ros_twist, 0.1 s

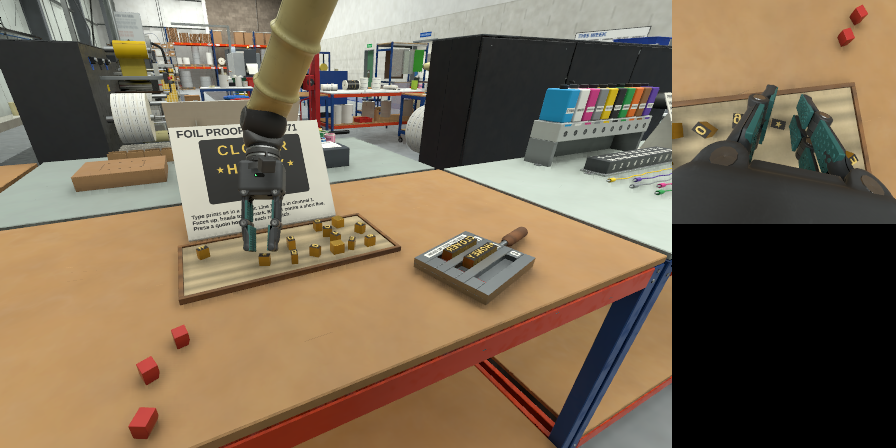R 719 -100 925, -44 32 -84, 59 81 0, 29. Base. Camera 225 105 1210, 72 -55 -43, -61 -80 0

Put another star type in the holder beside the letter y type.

twist: {linear: {x: 0.002, y: 0.007, z: -0.048}, angular: {x: 0.00, y: 0.00, z: 0.00}}
gripper: {position: 0.029}
cmd_vel: {linear: {x: 0.000, y: 0.000}, angular: {z: 0.00}}
